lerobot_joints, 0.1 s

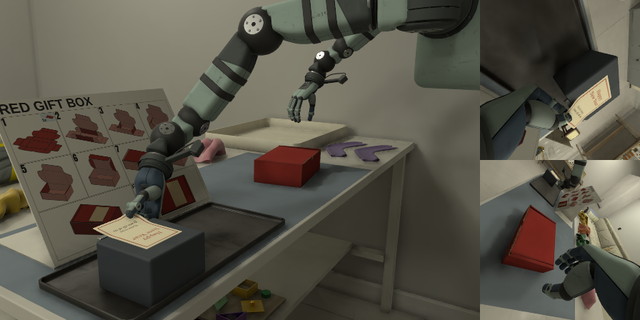R joints 112 23 19 77 -13 -37 -84, 563 -158 932, 0 0 -100, 20 98 0, 39, tips 12 14 105, 18 65 105, 4 66 105, -11 66 102. L joints 86 20 -14 58 43 -27 -104, 367 623 865, -45 89 0, 0 0 100, 0, tips 13 -32 105, 15 -41 105, 5 -37 56, -8 -35 50. Torso joints 786. Base. Camera -219 1002 1123, 66 -72 -23, -74 -67 1
{"right_j1.pos": 112.4, "right_j2.pos": 22.9, "right_j3.pos": 19.3, "right_j4.pos": 77.0, "right_j5.pos": -13.1, "right_j6.pos": -36.6, "right_j7.pos": -84.2, "right_grip.pos": 49, "right_thumb_x.pos": 12.3, "right_thumb_y.pos": 13.5, "right_thumb_z.pos": 104.7, "right_index_x.pos": 17.5, "right_index_y.pos": 65.5, "right_index_z.pos": 105.4, "right_middle_x.pos": 3.5, "right_middle_y.pos": 65.6, "right_middle_z.pos": 105.0, "right_ring_x.pos": -10.6, "right_ring_y.pos": 65.9, "right_ring_z.pos": 102.2, "left_j1.pos": 86.2, "left_j2.pos": 19.9, "left_j3.pos": -13.7, "left_j4.pos": 58.4, "left_j5.pos": 43.4, "left_j6.pos": -27.5, "left_j7.pos": -104.0, "left_grip.pos": 0, "left_thumb_x.pos": 12.8, "left_thumb_y.pos": -32.4, "left_thumb_z.pos": 104.8, "left_index_x.pos": 14.6, "left_index_y.pos": -41.5, "left_index_z.pos": 104.9, "left_middle_x.pos": 5.4, "left_middle_y.pos": -37.3, "left_middle_z.pos": 55.8, "left_ring_x.pos": -8.3, "left_ring_y.pos": -34.9, "left_ring_z.pos": 50.1, "t1.pos": 786.3, "forward.pos": 0.0, "left.pos": 0.0, "turn_left.pos": 0.0}

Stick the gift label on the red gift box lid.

{"right_j1.pos": 112.4, "right_j2.pos": 22.9, "right_j3.pos": 19.3, "right_j4.pos": 77.0, "right_j5.pos": -13.2, "right_j6.pos": -36.6, "right_j7.pos": -84.2, "right_grip.pos": 49, "right_thumb_x.pos": 12.5, "right_thumb_y.pos": 13.5, "right_thumb_z.pos": 104.6, "right_index_x.pos": 17.5, "right_index_y.pos": 65.2, "right_index_z.pos": 105.4, "right_middle_x.pos": 3.6, "right_middle_y.pos": 65.2, "right_middle_z.pos": 105.0, "right_ring_x.pos": -10.6, "right_ring_y.pos": 65.6, "right_ring_z.pos": 102.2, "left_j1.pos": 89.2, "left_j2.pos": 19.9, "left_j3.pos": -14.1, "left_j4.pos": 61.7, "left_j5.pos": 43.8, "left_j6.pos": -26.4, "left_j7.pos": -104.3, "left_grip.pos": 0, "left_thumb_x.pos": 13.0, "left_thumb_y.pos": -41.1, "left_thumb_z.pos": 102.0, "left_index_x.pos": 15.2, "left_index_y.pos": -38.0, "left_index_z.pos": 103.1, "left_middle_x.pos": 5.4, "left_middle_y.pos": -37.3, "left_middle_z.pos": 55.7, "left_ring_x.pos": -8.2, "left_ring_y.pos": -34.9, "left_ring_z.pos": 50.0, "t1.pos": 786.3, "forward.pos": 0.0, "left.pos": 0.0, "turn_left.pos": 0.0}
